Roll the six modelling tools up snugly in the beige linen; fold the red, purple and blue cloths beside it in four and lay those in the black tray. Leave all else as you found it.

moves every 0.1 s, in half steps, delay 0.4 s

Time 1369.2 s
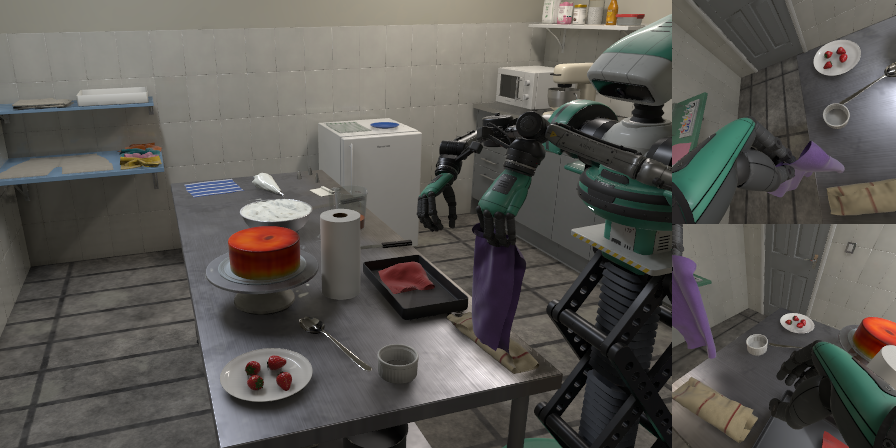C520 R567625600521586454414494449026t515526624i521567625m504567625r488568622l472570609e625587705 L577604520514597518580478555000t514461625i523450626m504450626r487453622l472451610e655571473

R499502502495500496500 L510500495491532508500
R499502504495500496500 L509500497491534508500
R499502504495502496500 L508500496494534506500
R499502504495502496500 L508502496496534505500
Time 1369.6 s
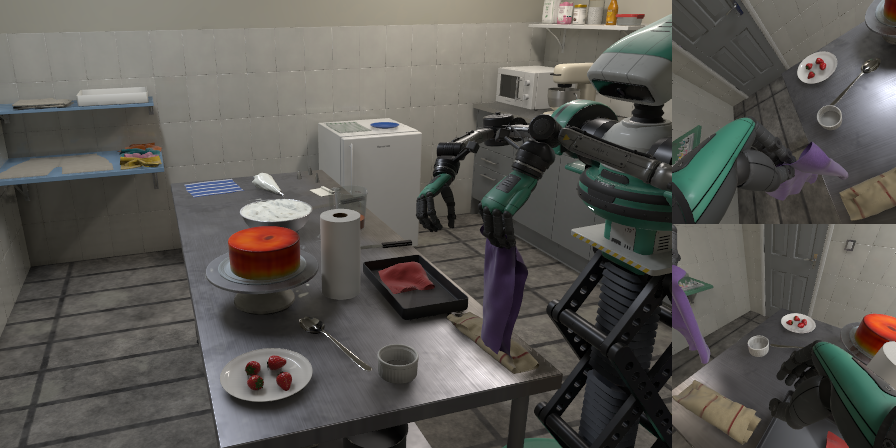C520 R567626600523584451413495450026t515526624i521567625m504567625r488568622l472570609e626586705 L579604519512599510591485538000t514461625i523450626m504450626r487453622l472451610e660572470

R499502504495500494500 L509502497498534506500
R498502506495500494500 L509502499499534504500
R496502505495502496500 L509502499501536503500
R498504506495502496500 L507502498501536503500
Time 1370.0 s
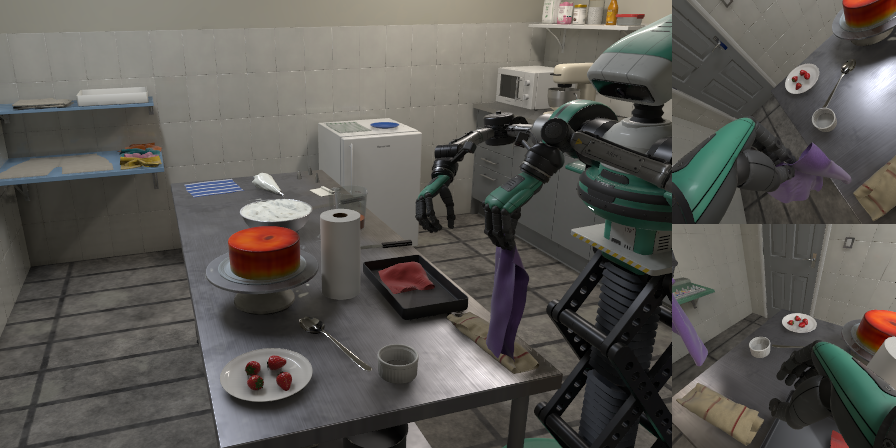C520 R566626601525582448413495451026t515526624i521567625m504567625r488568622l472570609e626586706 L581605518509600502598490515000t514461625i523450626m504450626r487453622l472451610e665574468

R499504504495500496500 L509504497501534503500
R499502504495500496500 L509504499501534503500
R499502504495500496500 L509502499501536503500
R499504504495502496500 L509502499502536501500
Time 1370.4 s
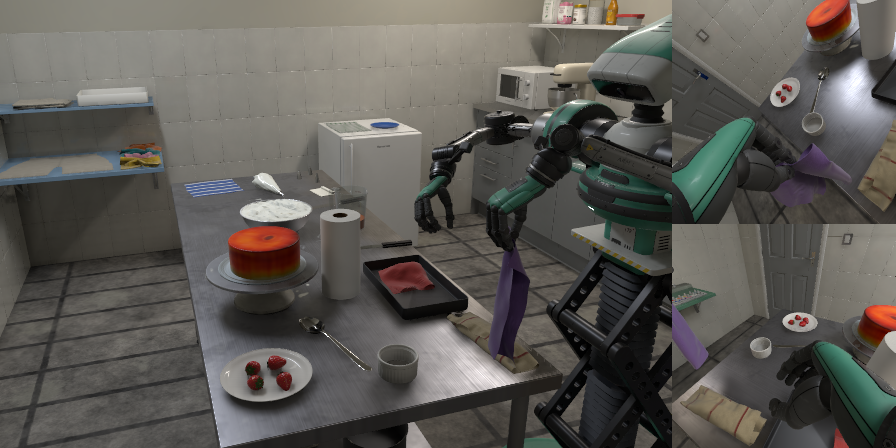C520 R566627602528578444412497452026t515526624i521567625m504567625r488568622l472570609e627585706 L582605517507600500599493486000t514461625i523450626m504450626r487453622l472451610e670576466

R498504506495502496500 L509502499502536501500
R498504506495500496500 L509504499503534503500e511500497
R498504506495500496500 L509504499501534503500
R499504504495500496500 L509502497501536503500
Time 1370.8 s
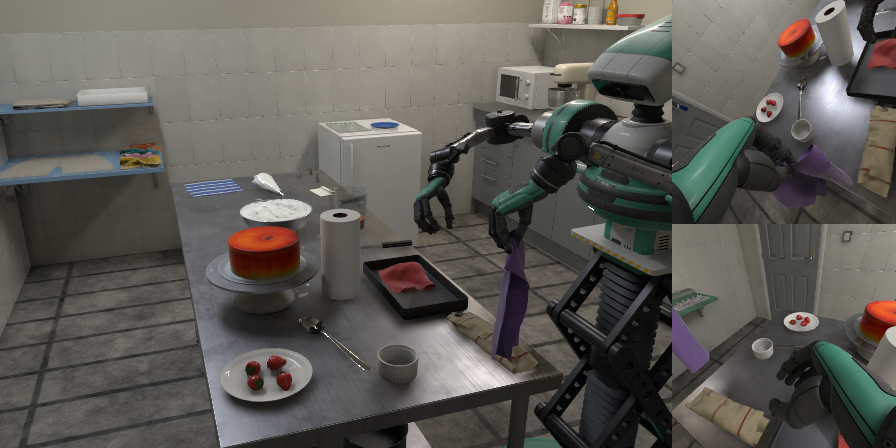C520 R566627602529576442412497452026t515526624i521567625m504567625r488568622l472570609e628585707 L584606517505600499593495464000t514461625i523450626m504450626r487453622l472451610e673577465

R499504504495502496500 L511502497502536501500
R499504504495502494500 L509502499501536503500
R498504506495500494500 L509504499501534503500
R498504506493500496500 L509504499502536501500
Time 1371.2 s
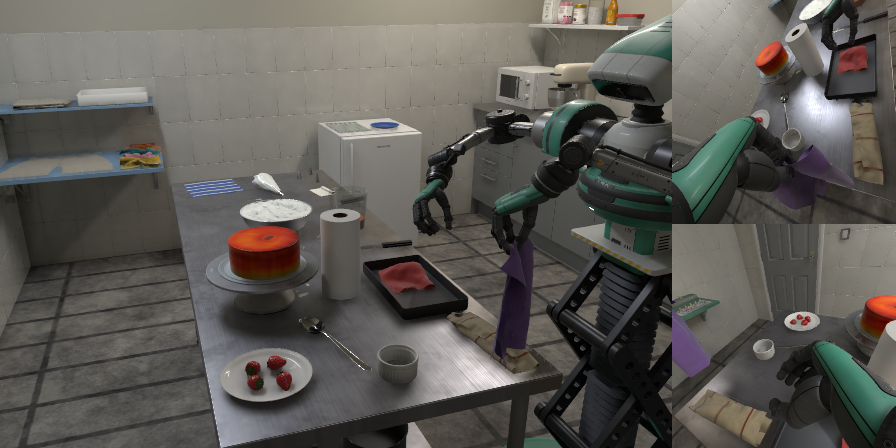C520 R565628603531573439412497453026t515526624i521567625m504567625r488568622l472570609e628584707 L586607516503600499581497442000t514461625i523450626m504450626r487453622l472451610e675578464

R499504504493502496500 L509502499502536501500
R499504504495502496500 L509504499501536503500
R499504504495500496500 L507504498501534503500
R499502504495500496500 L508502496501530503500
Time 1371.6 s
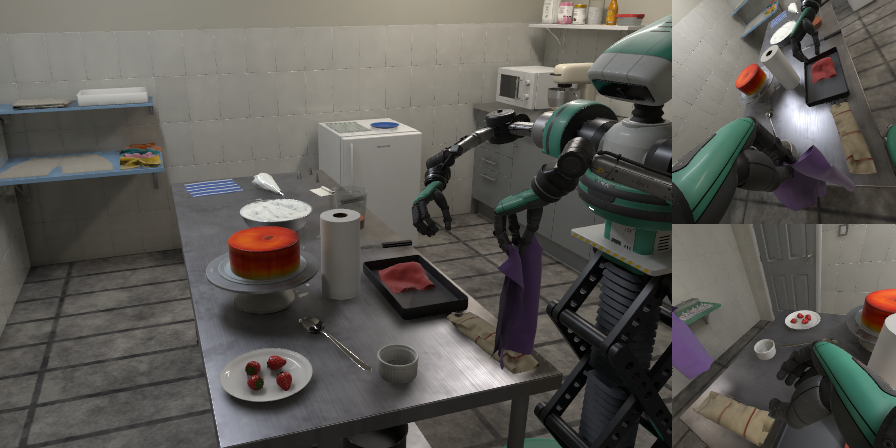C520 R565629604533569436412499453026t515526624i521567625m504567625r488568622l472570609e628584707 L588607516502600499563498423000t513461625i523450626m504450626r487453622l472451610e674580464

R499502504497500497500 L507502498500526500500
R499502504499500497500 L505500497500520500500
L503500499500514500500
R502500501498500499500
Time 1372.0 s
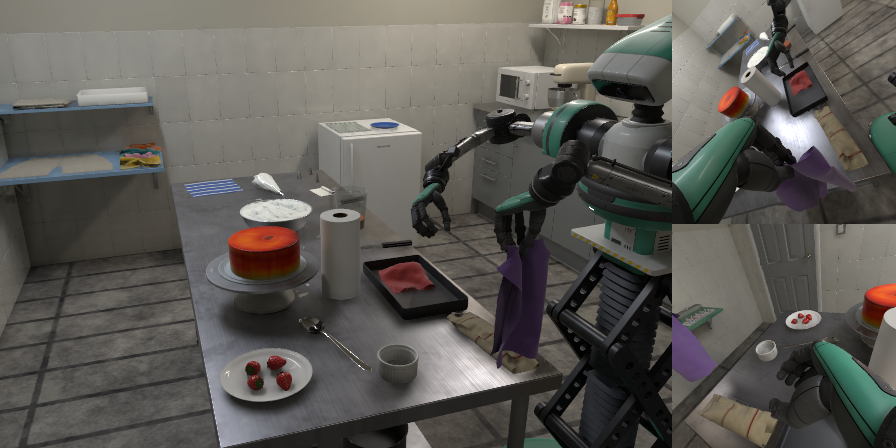C520 R565630605534566433411499454026t515526624i521567625m504567625r488568622l472570609e629584707 L589608516500600500543500410000t513461625i523450626m504450626r487453622l472451610e672581465

R502500501
hold
hold
hold
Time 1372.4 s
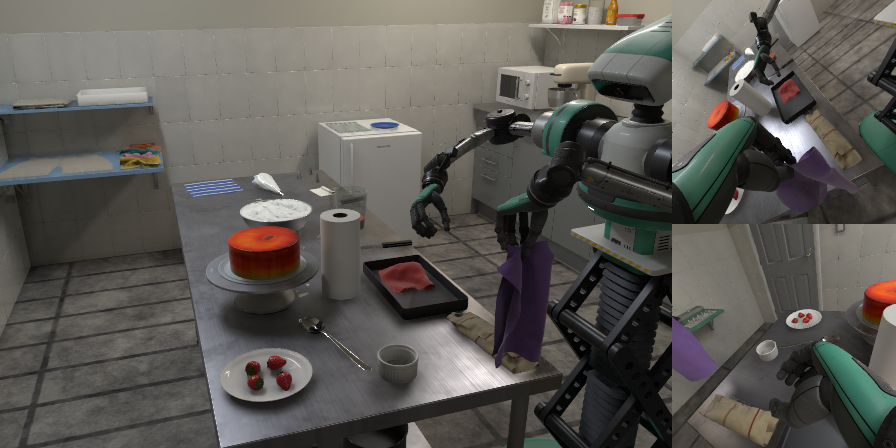C520 R565630605535564432411500454026t515526624i521567625m504567625r488568622l472570609e629584707 L590608515500600500533500405000t513461625i523450626m504450626r487453622l472451610e671582465

hold
B500498500
B500492500
L499498502 B499484501
B499476501
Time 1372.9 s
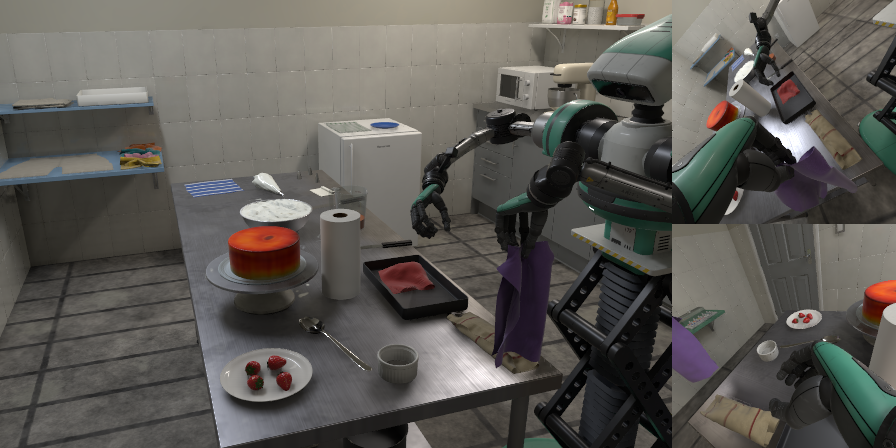C520 R565630605535564432411500454026t515526624i521567625m504567625r488568622l472570609e629584707 L590608515500600500533500406000t513461625i523450626m504450626r487453622l472451610e671582465

B499469502
B499462502
B499456502
B499451502
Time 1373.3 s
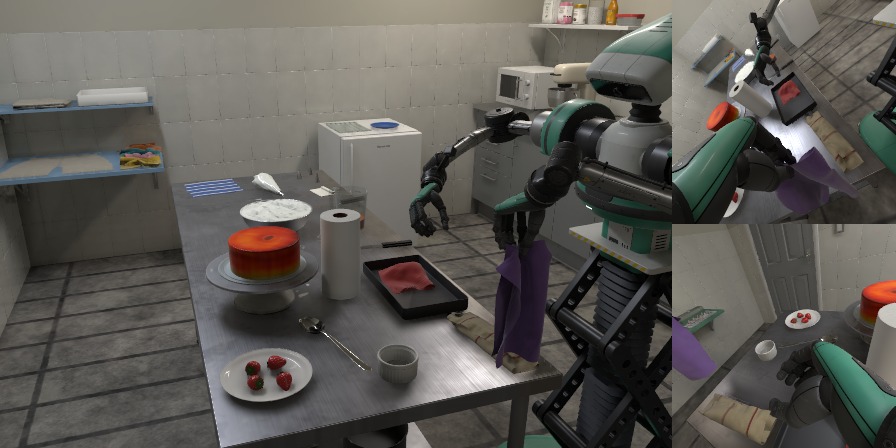C520 R564630610535565432411500454026t515526624i521567625m504567625r488568622l472570609e627584713 L589609520500600501533501406000t513461625i523450626m504450626r487453622l472451610e669582471

B498447503
B498444503
B498442503
B498442503
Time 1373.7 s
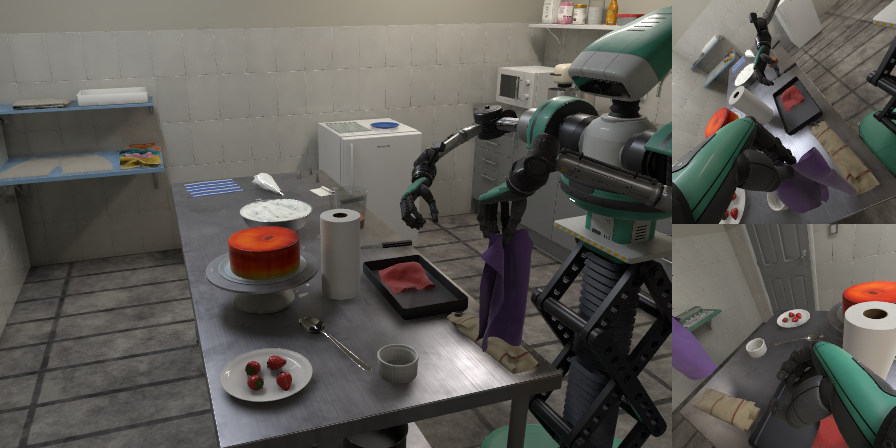C520 R558630627536564432412500453026t515526624i521567625m504567625r488568622l472570609e621584730 L584608537500600500534500406000t513461625i523450626m504450626r487453622l472451610e665582488

B498444503
B499447503
B499450503
B498454502
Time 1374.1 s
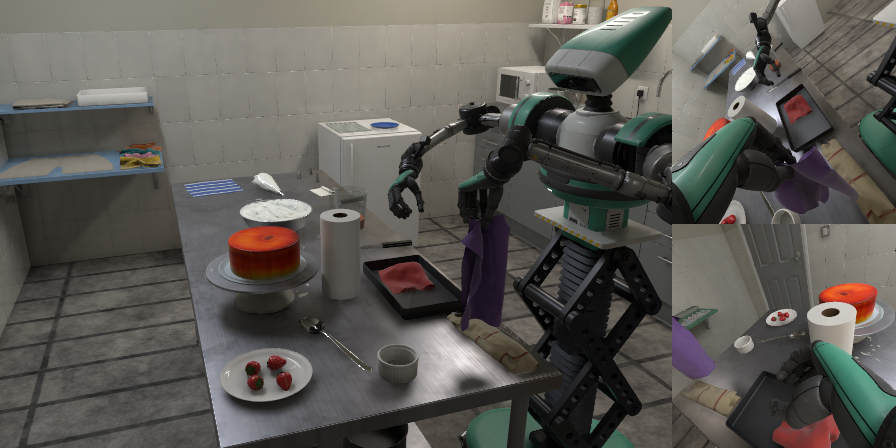C520 R551630649536564432412500452026t515526624i521567625m504567625r488568622l472570609e614584752 L578608560500600500535500406000t513461625i523450626m504450626r487453622l472451610e659582511

B498460502
B499467502
B499474501
B499481501
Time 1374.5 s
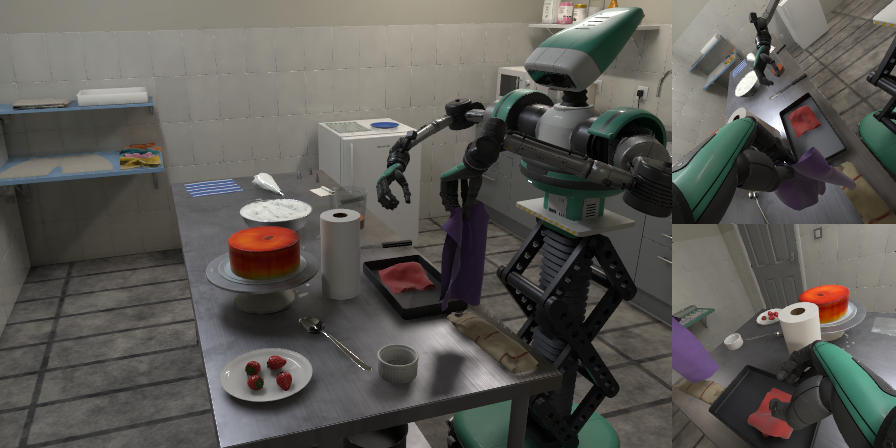C520 R544630670537564433412500452026t515526624i521567625m504567625r488568622l472570609e607584772 L571608581500600500535500406000t513461625i523450626m504450626r487453622l472451610e654582531

B500490501
hold
hold
hold
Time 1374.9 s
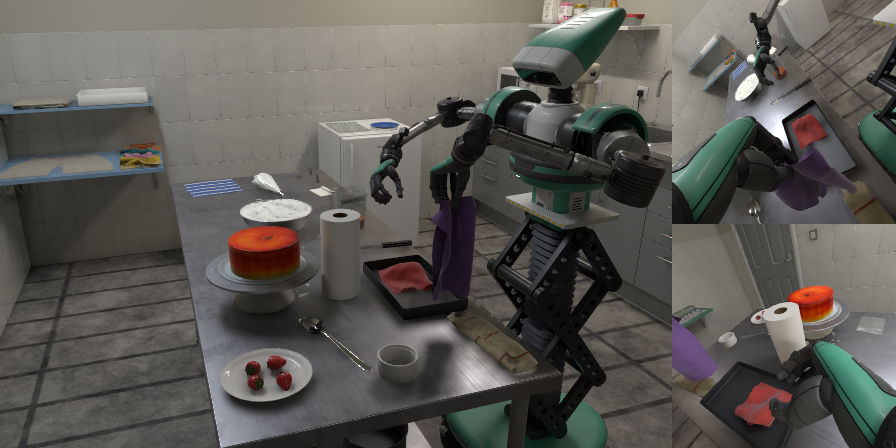C520 R542630679537564433413500451026t515526624i521567625m504567625r488568622l472570609e603584783 L569608590500600500536500407000t513461625i523450626m504450626r487453622l472451610e651582542

hold
hold
hold
hold
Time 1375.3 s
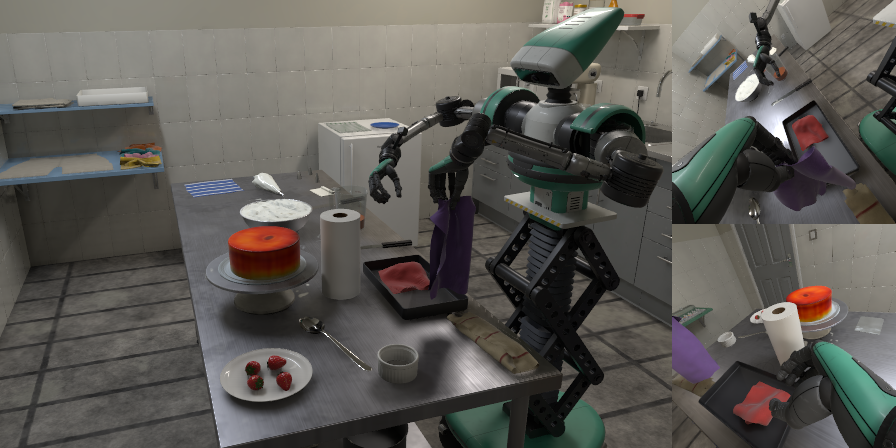C520 R541630679537564433413500451026t515526624i521567625m504567625r488568622l472570609e602584783 L569608590500600500536500407000t513461625i523450626m504450626r487453622l472451610e651582543

hold
hold
hold
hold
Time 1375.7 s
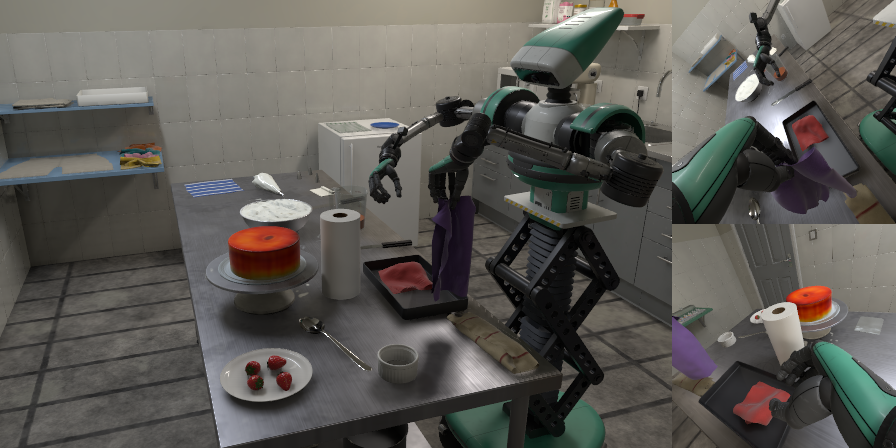C520 R541630680537564433413500451026t515526624i521567625m504567625r488568622l472570609e602584783 L569608591500600500536500407000t513461625i523450626m504450626r487453622l472451610e651582543

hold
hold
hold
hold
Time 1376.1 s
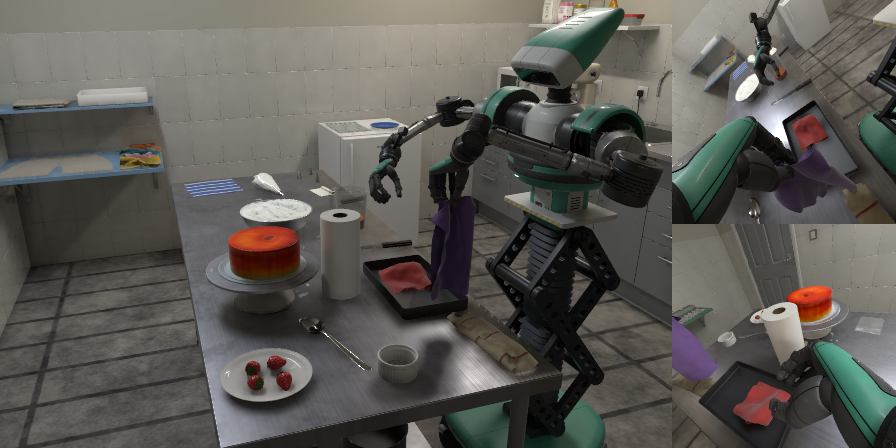C520 R541630679537564433413500451026t515526624i521567625m504567625r488568622l472570609e602584783 L569608590500600500536500407000t513461625i523450626m504450626r487453622l472451610e651582543

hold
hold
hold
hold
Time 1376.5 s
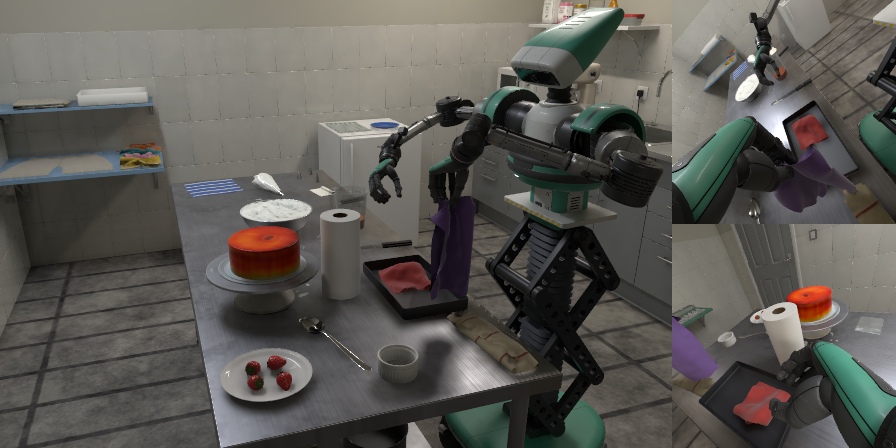C520 R541630679537564433413500451026t515526624i521567625m504567625r488568622l472570609e602584783 L569608590500600500536500407000t513461625i523450626m504450626r487453622l472451610e651582543

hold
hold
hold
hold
